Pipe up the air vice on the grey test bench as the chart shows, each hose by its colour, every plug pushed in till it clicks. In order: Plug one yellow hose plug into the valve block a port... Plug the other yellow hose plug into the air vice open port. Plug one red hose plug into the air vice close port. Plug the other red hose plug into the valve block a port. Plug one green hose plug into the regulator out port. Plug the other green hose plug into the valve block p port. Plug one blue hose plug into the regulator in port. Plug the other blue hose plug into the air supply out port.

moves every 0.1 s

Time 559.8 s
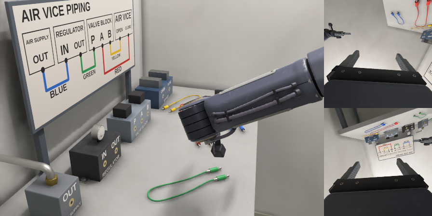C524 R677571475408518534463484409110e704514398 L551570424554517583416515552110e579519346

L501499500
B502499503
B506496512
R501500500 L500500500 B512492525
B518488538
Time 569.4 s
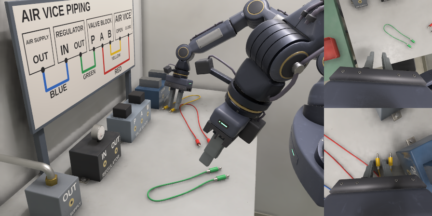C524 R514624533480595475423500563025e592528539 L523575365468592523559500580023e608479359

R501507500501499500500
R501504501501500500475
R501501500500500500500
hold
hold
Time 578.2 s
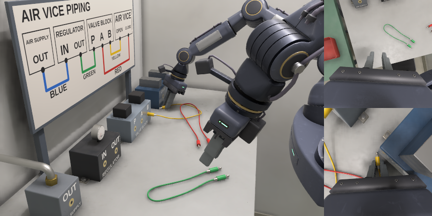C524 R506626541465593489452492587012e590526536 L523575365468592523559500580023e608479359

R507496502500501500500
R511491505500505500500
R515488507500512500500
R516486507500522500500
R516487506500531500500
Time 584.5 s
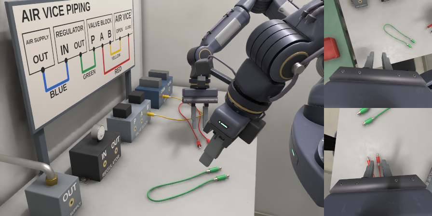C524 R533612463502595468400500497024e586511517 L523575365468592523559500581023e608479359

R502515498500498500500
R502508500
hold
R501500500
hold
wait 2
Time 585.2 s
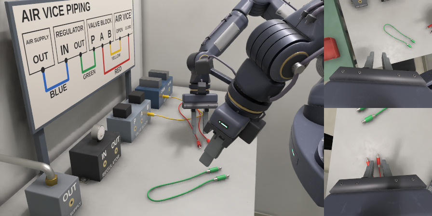C524 R533615463502595468400501496024e584513517 L523575365468592523559500581023e608479359

R501507501
R501515501
R501520501500501500500
R500519501
R501516501
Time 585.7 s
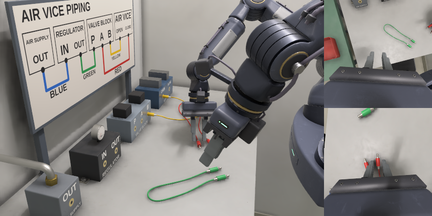C524 R533623463502595468400501497024e581517517 L523575365468592523559500580023e608479359

R501512501
R501507500
R501504500499500501476
hold
R502500500500500500500
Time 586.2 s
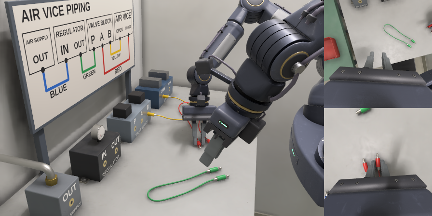C524 R533626463501594467400500497012e580519517 L523575365468592523559500580023e608479359

hold
hold
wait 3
R501495501
R501488503
R501474507
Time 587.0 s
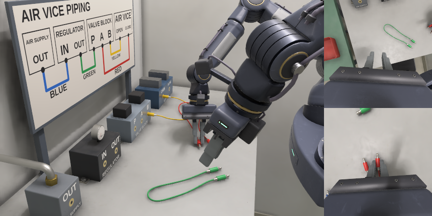C524 R533624463501595467400500497011e581518517 L523575365469592523559500580023e608479359

R501464512500501500500
R501457521500503500500
R503456530500506500500
R505463541500512501500
R506471549500518501500
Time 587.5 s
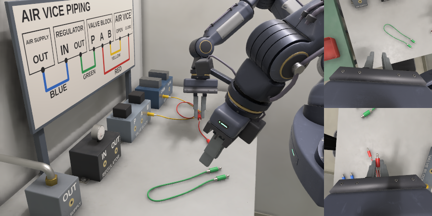C524 R534605476497595468400499506011e594506523 L523575365469592523559500580023e608479359

R507476556500522502500
R507479558500524502500
R508481559501525502500
R508480561501525501500
R508480560501524501500
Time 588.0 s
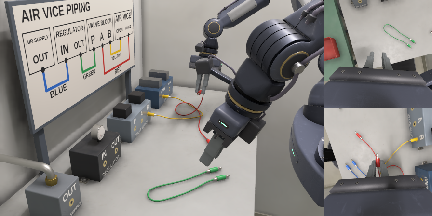C524 R537594505482594473412496547011e614497529 L523575365468592523559500580023e608479359

R507480562501526501500
R507483561502526502500
R505488559502527502500
R500500556502530501500
R496513552502534501500
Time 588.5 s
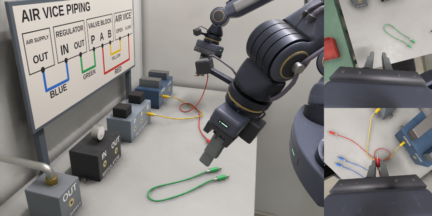C524 R539587537469594487444493583011e624493529 L523575365468592523559500580023e608479359

R491526547503536501500
R489532545504537501500
R488535544504537501500
R488535543504537501500
R485534538503532500500
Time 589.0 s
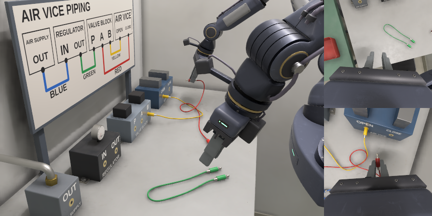C524 R534603561469594513506488599011e609499528 L523575365468592523559500580023e608479359

R481531530503524500500
R478527521502514500500
R478522513501506500500
R482516507
R488510503
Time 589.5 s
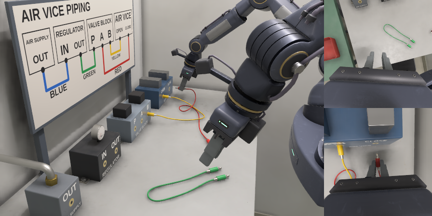C524 R524617571474594522530486594011e593512528 L523575365468592523559500581023e608479359

R494504501
R499501500
hold
hold
R496499501
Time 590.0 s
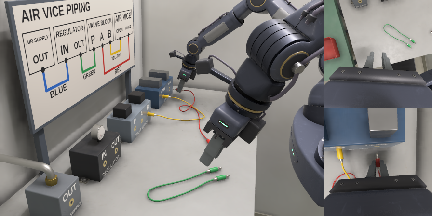C524 R522618572473594522530486594011e592514529 L523575365468592523559500581023e608479359

R491499502
R490499503
R491499503
R492499502
R491498502
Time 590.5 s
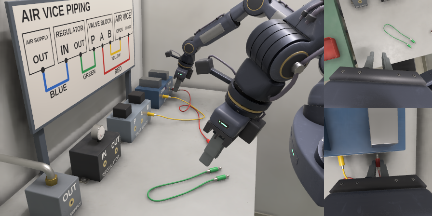C524 R517618573473594522529486595011e589518529 L523575365468592523559500580023e608479359

R491498503501500501500
R489498503
R488498504501500502500
R488497504
R488497504501500503500
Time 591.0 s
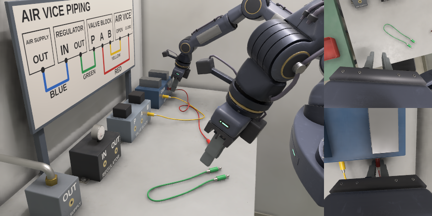C524 R515618574475594522529486594011e587521529 L524575365468592523559500580023e608479359

R491498503
R498498501501500503500
R502498500501500502500
R503498499
R503498499500500500500
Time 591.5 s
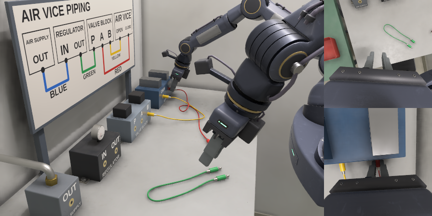C524 R514618574473594523530485594011e587520529 L523575365469592523559500581023e608479359

hold
hold
R502498499500500500513
hold
hold
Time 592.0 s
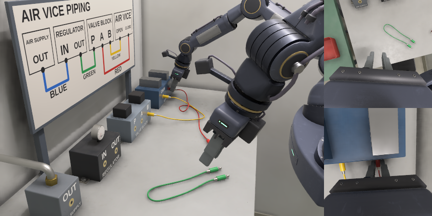C524 R514618574474594523530486594022e587520529 L523575365468592523559500581023e608479359

hold
hold
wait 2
R504494499
R507488497
R511479493500498500500
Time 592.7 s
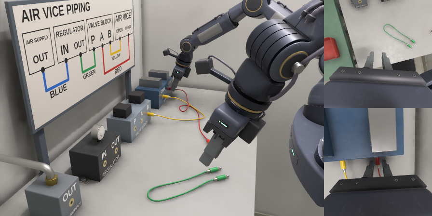C524 R516616574473594523530486594024e589518529 L523575365468592523559500580023e608479359

R514474486500494500500
R515475472499487500500
R515481458498479500500
R514490445497471500500
R513496438497466500500
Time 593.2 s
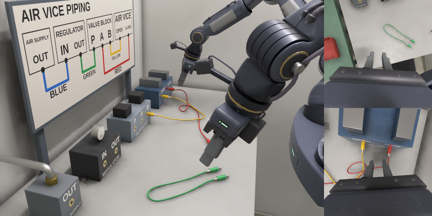C524 R522606557468594513502487599024e601504527 L523575365468592523559500580023e608479359

R513499433497463499500
R513499433498463499500
R513500433497463499500
R514500434497463499500
R515499432497462498500
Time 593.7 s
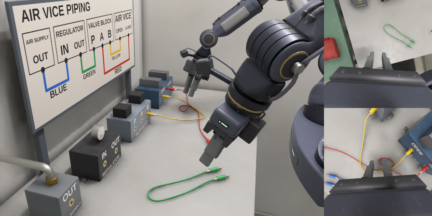C524 R529606523470594487441492580024e608501530 L523575365468592523559500580023e608479359

R516499432498462498500
R515499433498463498500
R516500434498463497500
R516500436498464497500
R516500437499464497500
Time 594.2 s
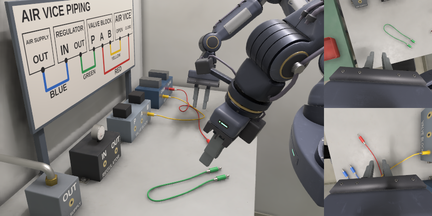C524 R536605489489595470404497526024e602504528 L523575365468592523559500580023e608479359

R516503442499467498500
R514508450500471498500
R510516464500479498500
R506521478500487499500
R503519492
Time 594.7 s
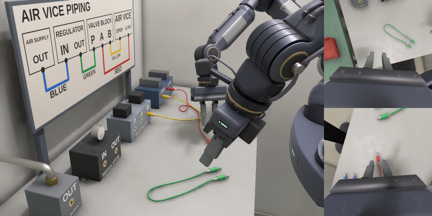C524 R542611466506595469402500482024e590510522 L523575364468592523559500581023e608479359

R502514498
R501507500500500500500
hold
hold
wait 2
R501507501
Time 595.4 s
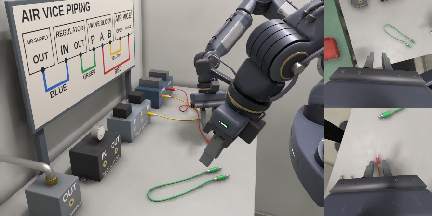C524 R542615466507595469402500480024e588512522 L523575365468592523559500581023e608479359

R502516500
R502520500
R501519500
R501515500
R501512500
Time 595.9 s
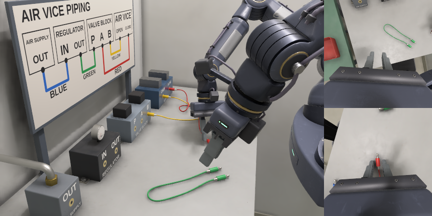C524 R542624466507595469402500481024e584517522 L523575365468592523559500580023e608479359

R501507500
R501504500499500500476
hold
hold
hold
